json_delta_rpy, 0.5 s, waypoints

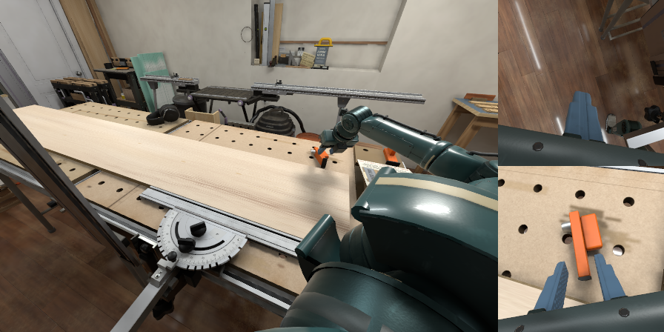R 319 -712 70, 41 -38 -83, -68 -73 0, 36. L 436 206 165, 31 1 -95, -16 -98 -7, 0. Base. Head -45 35. Camera 92 -62 433, 58 -58 -57, -71 -71 0

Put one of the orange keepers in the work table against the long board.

{"right": {"position": {"x": 8.3, "y": -7.3, "z": -43.3}, "rotation": {"roll": -0.1, "pitch": -0.6, "yaw": -0.2}}, "left": {"position": {"x": 0.1, "y": -0.1, "z": 0.0}}, "base": {"forward": 0.5, "left": -0.4, "turn_left": 0.0}}
